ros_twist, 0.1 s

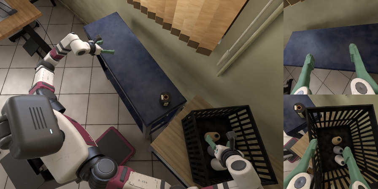R 508 -470 1219, 45 25 -86, 47 -88 -1, 75. L 536 356 1118, 76 1 -64, 2 -100 0, 100. Camera 240 -269 1915, 26 27 -93, 70 -71 -1

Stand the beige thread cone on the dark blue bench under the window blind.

right_twist: {linear: {x: 0.134, y: -0.038, z: -0.114}, angular: {x: -0.09, y: 0.15, z: -0.65}}
right_gripper: {position: 0.075}
left_twist: {linear: {x: 0.000, y: -0.001, z: 0.000}, angular: {x: 0.00, y: 0.00, z: 0.00}}
left_gripper: {position: 0.100}
